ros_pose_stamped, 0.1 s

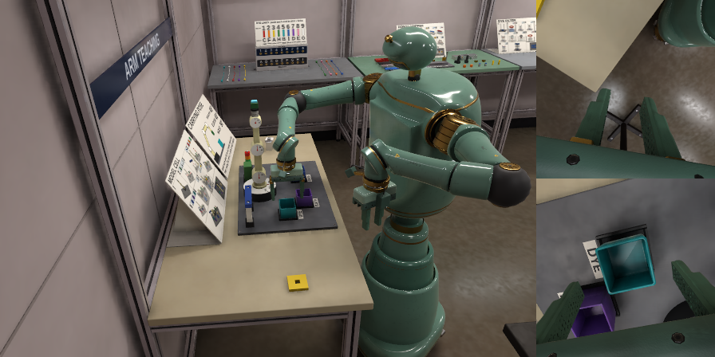R 472 -66 946, -1 1 -100, 98 -21 -1, 93. L 333 305 1049, -1 0 -100, -98 -21 1, 33. Base. Camera 813 1120 1727, -19 -85 -50, -97 25 -5
right_pose: {position: {x: 0.4715, y: -0.0656, z: 0.9459}, orientation: {x: -0.776, y: -0.630, z: -0.001, w: 0.005}}
right_gripper: {position: 0.0934}
left_pose: {position: {x: 0.3328, y: 0.3048, z: 1.0494}, orientation: {x: 0.779, y: -0.627, z: -0.003, w: 0.002}}
left_gripper: {position: 0.0325}
base: {forward: 0.0000, left: 0.0000, turn_left: 0.000}

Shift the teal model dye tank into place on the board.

right_pose: {position: {x: 0.4719, y: -0.0665, z: 0.9419}, orientation: {x: -0.772, y: -0.635, z: -0.004, w: 0.003}}
left_pose: {position: {x: 0.3328, y: 0.3045, z: 1.0495}, orientation: {x: 0.779, y: -0.627, z: -0.003, w: 0.002}}
base: {forward: -0.0002, left: -0.0002, turn_left: 0.000}
